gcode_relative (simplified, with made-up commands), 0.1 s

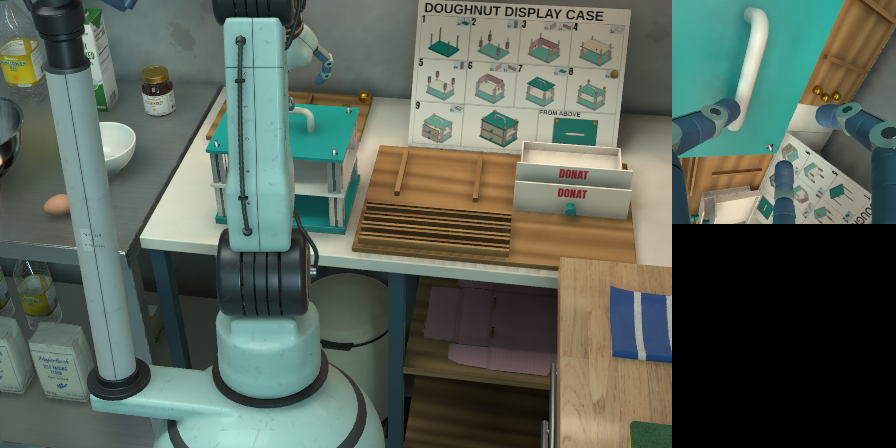R 512 64 249, 40 0 -91, 90 -18 40, 66, tips 0 -48 146, 32 19 147, -32 19 147. Base. Camera -945 -283 1088, 77 15 -61, 17 -99 -3

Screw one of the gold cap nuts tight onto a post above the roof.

G91 G1 X-0.1 Y-0.2 Z0.3 A0.1 B-0.3 C-0.1 S46.8
M100 (thumb) 0.0 3.7 0.0
